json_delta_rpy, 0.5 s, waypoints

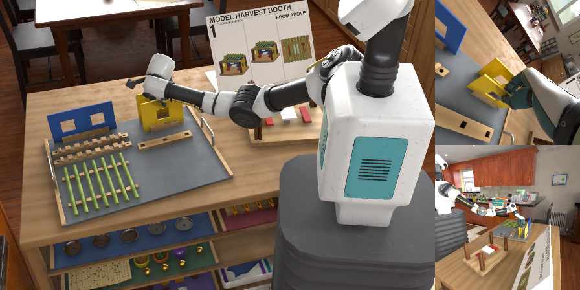R 538 -570 114, -16 -8 -98, 47 -88 0, 0, tips 15 40 125, 21 54 125, 5 54 125, -13 54 122, -28 51 109. Base. Camera 196 796 1076, 9 -76 -64, -99 -10 -2

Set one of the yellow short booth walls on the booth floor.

{"arm": {"position": {"x": -0.9, "y": -0.3, "z": 9.9}, "rotation": {"roll": 0.0, "pitch": -0.1, "yaw": -0.2}, "thumb": {"thumb_x": 1.9, "thumb_y": 21.3, "thumb_z": -8.5}, "index": {"index_x": -0.5, "index_y": -9.1, "index_z": -3.6}, "middle": {"middle_x": 0.2, "middle_y": -5.7, "middle_z": -2.8}, "ring": {"ring_x": 0.3, "ring_y": -3.5, "ring_z": -1.6}, "little": {"little_x": 0.5, "little_y": -0.9, "little_z": -0.4}}, "base": {"forward": 0.1, "left": 0.0, "turn_left": 0.1}}
